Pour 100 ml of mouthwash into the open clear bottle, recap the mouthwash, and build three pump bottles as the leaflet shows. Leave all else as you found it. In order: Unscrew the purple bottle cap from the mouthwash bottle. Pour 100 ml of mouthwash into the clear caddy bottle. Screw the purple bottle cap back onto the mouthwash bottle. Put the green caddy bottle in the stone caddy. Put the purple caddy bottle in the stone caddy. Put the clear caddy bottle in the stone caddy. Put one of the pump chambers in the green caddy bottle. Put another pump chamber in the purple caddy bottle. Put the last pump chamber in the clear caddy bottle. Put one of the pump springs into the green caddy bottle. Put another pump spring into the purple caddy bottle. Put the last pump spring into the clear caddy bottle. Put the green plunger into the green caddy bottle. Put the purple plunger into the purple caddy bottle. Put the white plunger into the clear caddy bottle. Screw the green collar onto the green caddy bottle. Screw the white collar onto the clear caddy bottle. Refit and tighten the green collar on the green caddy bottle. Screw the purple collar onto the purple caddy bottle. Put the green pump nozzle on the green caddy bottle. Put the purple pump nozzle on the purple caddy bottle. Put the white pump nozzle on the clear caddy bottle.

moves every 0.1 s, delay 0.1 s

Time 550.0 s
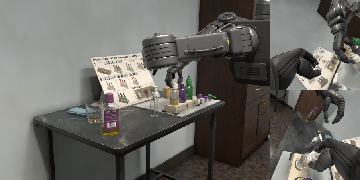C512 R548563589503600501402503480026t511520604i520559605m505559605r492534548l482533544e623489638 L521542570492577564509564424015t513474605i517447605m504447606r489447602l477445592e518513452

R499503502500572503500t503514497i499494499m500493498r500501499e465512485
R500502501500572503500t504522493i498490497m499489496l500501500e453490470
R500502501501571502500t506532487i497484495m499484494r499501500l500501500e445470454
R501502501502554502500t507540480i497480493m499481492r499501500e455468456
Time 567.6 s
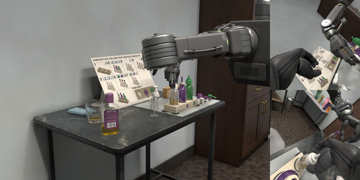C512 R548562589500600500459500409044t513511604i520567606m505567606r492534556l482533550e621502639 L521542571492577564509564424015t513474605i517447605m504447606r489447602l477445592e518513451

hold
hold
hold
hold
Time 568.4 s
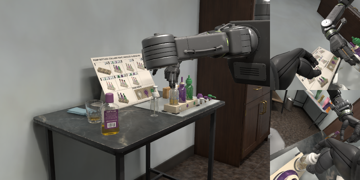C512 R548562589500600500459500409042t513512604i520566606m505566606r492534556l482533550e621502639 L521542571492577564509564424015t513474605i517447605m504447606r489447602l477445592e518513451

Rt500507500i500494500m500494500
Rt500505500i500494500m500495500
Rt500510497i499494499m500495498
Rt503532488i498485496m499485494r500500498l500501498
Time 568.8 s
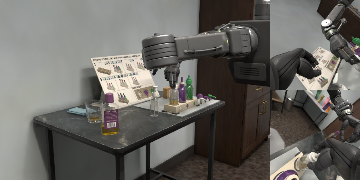C512 R548562589500600500459500409029t513518605i520559606m505560606r492534556l482533550e621502639 L521542571492577564509564424015t513474605i517447605m504447606r489447602l477445592e518513451

Rt506547473i497477491m499477489l501500498
Rt506544474i497477491m499477489r500500497l501500498
R501499500t505541477l501500498
Rt503534484i497482494m498480492r500500498
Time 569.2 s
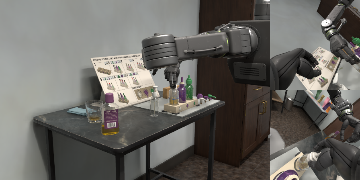C512 R548562589500600500459500409024t514523604i521558605m505560605r492533553l483533547e621502639 L521542571492577564509564424015t513474605i517447605m504447606r489447602l477445592e518513451

R501500500t502526490i498486496m500484494r500500498l500500498
R501501500t500518495i498491498m501489497r500500498l500500498
R501503500t499509498i498495499m501493498r500500498
R501505500t499507498i498497499m500494498r500500498l500501498
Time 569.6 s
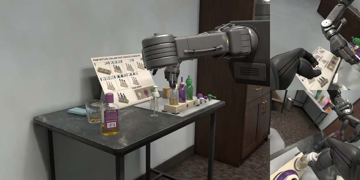C512 R548562589500600500459500409026t513520605i520558605m506560605r492533551l482533545e621502639 L521542571492577564509564424015t513474605i517447605m504447606r489447602l477445592e518513451

R501506500500506500500m500495499r500500498e501495500
R501505500500516500500t500508498i500498499r500501498e505487501
R500505500501528500500t501516496i500495499m500493498r500501500l500501500
R500504500501538500500t504531489i499488497m499486495r500502500
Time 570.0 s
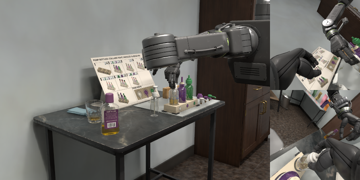C512 R548563589500600501447501415027t512519604i520557605m506559605r492534549l482534544e622499639 L521542571492577564509564424015t513474605i517447605m504447606r489447602l477445592e518513451

R500504500500544500500t507545477i497479493m499477490e495443484
R501503501500545501500t508549469i496476490m499474487r500501499e489432474
R502503501499542500500t507547471i496478491m498475488l500500499e489449477
R503504500499539500500t507543477i496482493m497478491r499501498e498488495
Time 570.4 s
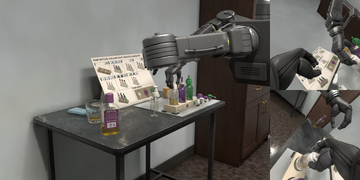C512 R547564589500600502414501450016t512527603i520553604m503558605r492535548l481535544e621481633 L521542570492577564509564424015t513474605i517447605m504447606r489447602l477445592e518513452

R502503501499537501500t505531485i498485495m501481493e504519509
R501503502500544501500t501521491i499491497m502482494l500501499
R499502503500555502500t499511496i500497499m498488496r500501499l500501499
R499500502500565502500t498503499i500505502m499491498e474522493
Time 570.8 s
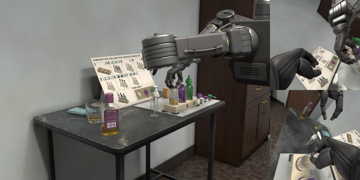C512 R548564589502600500400502494006t516533602i519545602m506558605r491536546l481536543e621487636 L521542571492577564509564424015t513474605i517447605m504447606r489447602l477445592e518513452

R499500502501571502500t497500500i501507502m499493498e460503478
R500501502501559502500t497498501i501508503m499493499e459490471
R501501502502538502500t497498501m499494499r500499501l501499501
Rt499500500m499495499r500499503l501499502
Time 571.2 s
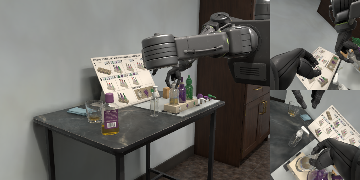C512 R547564589500600499417501555018t514526604i520553605m506559606r491537546l481535542e610486629 L520542570492577564509564424015t513474605i517447605m504447606r489447602l477445592e518513452

Rt499501500r500498503l501499503
R503501502t499501500i500501500m499495499r500499504l501499503
R502501502501501499500
Rt499501500m499496499r500499503l500499502
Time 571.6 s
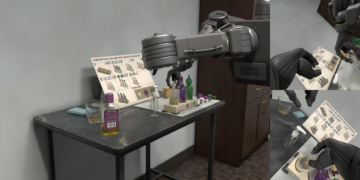C512 R547564589499600500420499560020t514524605i520554605m506560606r491535550l482534546e609486628 L521542571492577564509564424015t513474605i517447605m504447606r489447602l477445592e518512452

Rl500499502
Ri500501500r500499502
Rr500500502
Rt499501499l500500501
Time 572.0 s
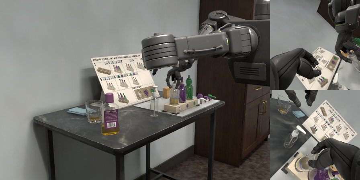C512 R547564589500600500420500560021t514523605i520555605m506560606r491534552l482533548e609486628 L521542571492577564509564424015t513474605i517447605m504447606r489447602l477445592e518512452

hold
hold
R502498501t499501500m499498499
R502495501t500500501m500501500r500500499
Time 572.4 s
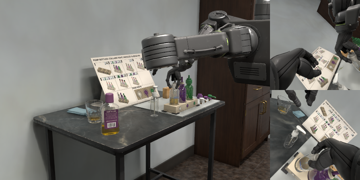C512 R547564589500600500420500560022t514523604i520555605m506560606r491534553l482533548e609486628 L520542571492577564509564424015t513474605i517447605m504447606r489447602l477445592e518512452

R502493501500497500500t500499500i500501500r500500499
R502494500500491500500t500498500i500502500m500501500
R502497500500477500500t500498500i500503500m500502500e516496509
R502499500500461499500t500497500i500504500m500503500
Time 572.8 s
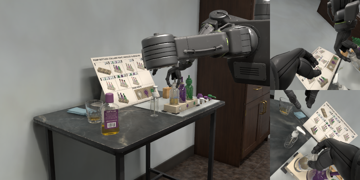C512 R547563589500600500415500553026t515521605i520557605m506562606r491534552l482533548e611485629 L521542571492577564509564424015t513474605i517447605m504447606r489447602l477445592e518512452

R502499500500449499500t499491500i500509500m500507499r500500502e531495517
R502499500500442500500t498491500i500508500m499505499l500500501e530490514
R502499500499443500500i500506500
R502499500499448501500r500500502l501500501e515485502
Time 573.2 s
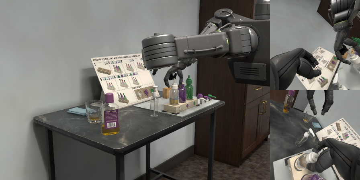C512 R548563589502600501400502497042t513512605i520566605m506568605r491534554l482533549e619482633 L521542571492577564509564424015t513474605i517447605m504447606r489447602l477445592e518512451

R501498500499454501500e506488498
R499498501499458502500e507507506
R498498501499459502500e510535517
R499498500499458501500
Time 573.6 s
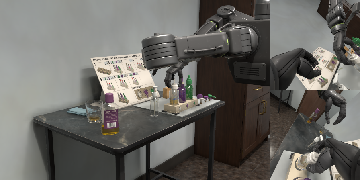C512 R547563589501600501413502450043t513511605i520567605m505568605r491534555l482533550e622482635 L520542570492577564509564424015t513474605i517447605m504447606r489447602l477445592e518513451

R501499500499453500500
R503499499499447500500m500499500
R503499499498453501500
R502499498498469501500
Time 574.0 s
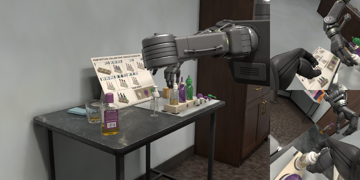C512 R547563589501600502450502413043t513511605i520567605m505567605r491534555l482533550e622500639 L521542571492577564509564424015t513474605i517447605m504447606r489447602l477445592e518513451

R502499499
hold
hold
hold
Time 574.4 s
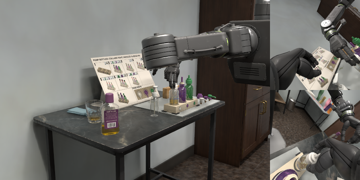C512 R548562589500600500462500407043t513511605i520567605m505567605r491534555l482533550e621503639 L521542571492577564509564424015t513474605i517447605m504447606r489447602l477445592e518513451

hold
hold
hold
hold
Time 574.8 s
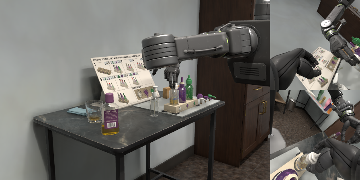C512 R548562589500600500462500408043t513511605i520567605m505567605r491534555l482533550e621503639 L521542571492577564509564424015t513474605i517447605m504447606r489447602l477445592e518513451

hold
hold
hold
hold
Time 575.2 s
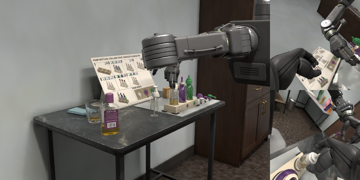C512 R548562589500600500462500408043t513511605i520567605m505567605r491534555l482533550e621503639 L521542571492577564509564424015t513474605i517447605m504447606r489447602l477445592e518513451

hold
Rt500504500i500496500m500496500
R501500499t500510500i500491500m500495500
Rt500510500i500495500m500495500
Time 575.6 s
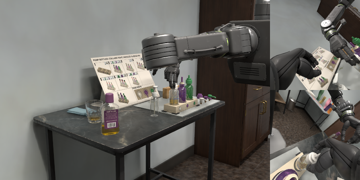C512 R548562589500600500462500408036t513515605i520563605m505564605r491534555l482533550e621503639 L521542571492577564509564424015t513474605i517447605m504447606r489447602l477445592e518513451

Rt500505500i500496500m500495500
R502501499t500498500m500495500
R502502500t500510497i499495499m500495498
R502505500t503533487i498485496m499487494r500500498l500500499
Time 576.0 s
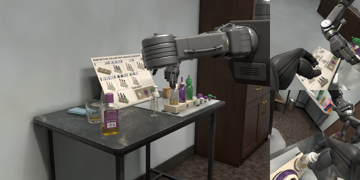C512 R548563589500600500462500408029t513518605i520559605m505559605r491534555l482533550e621503639 L521542571492577564509564424015t513474605i517447605m504447606r489447602l477445592e518513451

R501507500500501500500t505542480i498482494m499484493l500500498
R501506500500509500500t505541479i498480493m500482492r500500498e503496501
R501505500500519500500t506543475i497477491m500480491r500500498l501500498e506490502
R500505500500534500500t507546472i497475490m500478490r500500498l501501498e509474501
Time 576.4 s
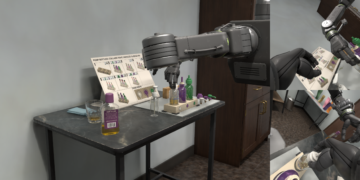C512 R548563589500600500455500411025t512521604i520558605m505559604r491534553l482533548e622502639 L521542571492577564509564424015t513474605i517447605m504447606r489447602l477445592e518513451

R500505500500545500500t507544474i497477491m499479490r500500498
R500505500500549501500t508539479i496481493m499481492r500500498l500500498
R502505499499547501500t510534485i493488496m498485495r500500498l500500498e496454487
R502505499499546500500t515526491i497492498m499488497r500500498e499486496
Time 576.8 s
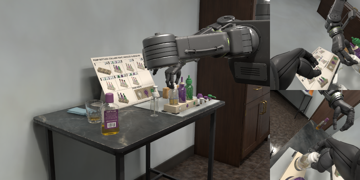C512 R548564589500600502418501443023t502522603i521555604m506560604r491534550l482533545e623487637 L521542570492577564509564424015t513474605i517447605m504447606r489447602l477445592e518513452

R502505500499550500500t518518495i498496499m499492498r500501498l500500498e500514504
R499504502499555501500t518513497i498498500m499494499r500501498e494526504
R498503503500560502500t508512498i498497500l500501499e484526499
R498503501500561503500t504518495i498493499m500492498r500501499e474520492
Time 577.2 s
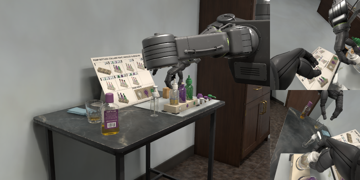C512 R548564589502600500400502496026t512521604i520559605m505560604r492535548l482534543e622491637 L521542571492577564509564424015t513474605i517447605m504447606r489447602l477445592e518513452

R500502500501561502500t502530488i498484495m499486495e464505482
R501502500501553502500t507543476i497477491m499478491e461490474
R501502501501537502500t512547470i496475489m499475488
Rt516547470m499473487r500501499
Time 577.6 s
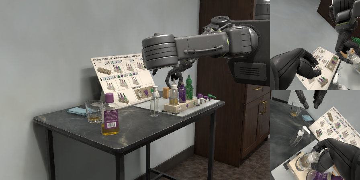C512 R547564589500600500414500552022t501523602i522555604m505561604r492535548l482535543e611490631 L520542570492577564509564424015t513474605i517447605m504447606r489447602l477445592e518513452

Rt519544474i495480492m499474488
Rt519538480i494485494m502479491l500501499
Rt518532486i494488496m500482493
Rt518525491i496491497m498486495
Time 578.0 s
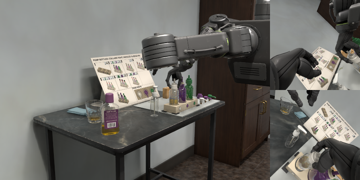C512 R548564589499600500418499557022t501523602i522555604m506561605r492536547l482535543e610490630 L521542571492577564509564424015t513474605i517447605m504447606r489447602l477445592e518512452

Rt519518496i497494499m499490497r500500499
Rt517514497i497495499m500492498
Rt511511498i497494499m500493499
Rt507514497i497492498
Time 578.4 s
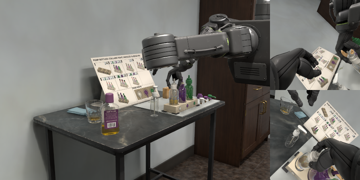C512 R548564589500600500418500557026t512521604i521559605m505560605r492536546l482536542e610490630 L521542571492577564509564424015t513474605i517447605m504447606r489447602l477445592e518513452

Rt505522494i497488497m500490497r500500501
Rt506532487i497483494m500486494l500499501
Rt508541479i497478492m500481491
hold
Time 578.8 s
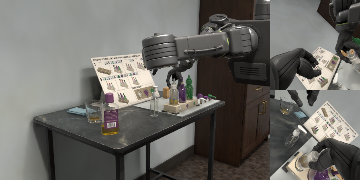C512 R548564589500600500418500558025t511521604i521558605m505559605r492536547l482535543e610490630 L521542571492577564509564424015t513474605i517447605m504447606r489447602l477445592e518513452

Rt508539480m500481492
Rt507536483i495481493m499483493l500501500
Rt505531487i495484495m499485495
Rt504526491i495487496m500488496
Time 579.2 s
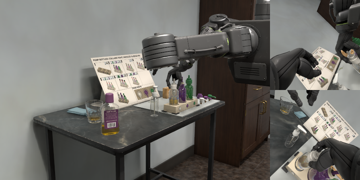C512 R548564589500600500418500558024t511522604i522558605m504559605r492536547l481535543e610490630 L521542571492577564509564424015t513474605i517447605m504447606r489447602l477445592e518512452

Rt504521493i497489497m501491497
Rt504517495i498491498m501492497
Rt503516496i498492498m501493498
Rt503520494i498489497m500491497
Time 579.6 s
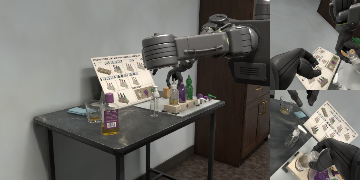C512 R548564589500600500418500558026t511521604i521559605m505559605r492536547l481535543e610490630 L521542571492577564509564424015t513474605i517447605m504447606r489447602l477445592e518513452

Rt503524492i497487496m500489496
Rt504531488i497484495m500486495
Rt506537483i497480493m500483493
Rt506539481m500482492
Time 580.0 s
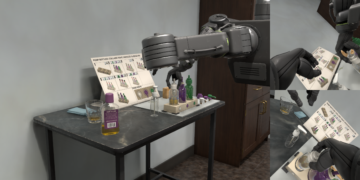C512 R548564589500600500418500558025t510521604i521558605m505559605r492536547l481535543e610490630 L521542570492577564509564424015t513474605i517447605m504447606r489447602l477445592e518512452

Rt506538482
Rt506535484i496482494m500483493
Rt505531487i496484495m500485494
Rt505527490i496486496m500487496
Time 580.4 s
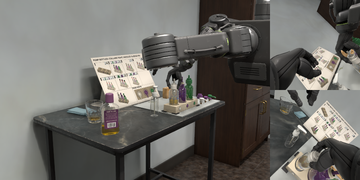C512 R548564589500600500418499558024t509522604i521558605m505559605r492536547l481535543e610490630 L521542571492577564509564424015t513474605i517447605m504447606r489447602l477445592e518512452

Rt504524492i497488497m500489497
Rt504522493i497489497m500490497
Rt504520494i498489497m500490497
Rt503519494m500491497
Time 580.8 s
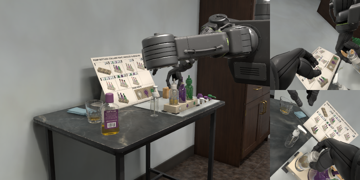C512 R548564589500600500418499558025t509521604i521558605m505560605r492536547l481535543e610490630 L521542571492577564509564424015t513474605i517447605m504447606r489447602l477445592e518512452

hold
Rt503521494m500490497
Rt504527491i497486496m500487496
Rt505531488i497484495m499485494
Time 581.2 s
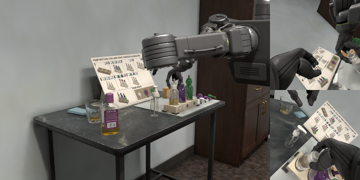C512 R547564589500600500418499558025t509521604i521558605m505560605r492536547l481535543e610490630 L521542571492577564509564424015t513474605i517447605m504447606r489447602l477445592e518512452

hold
Rt505530488
Rt505529489
Ri497485495m501486495
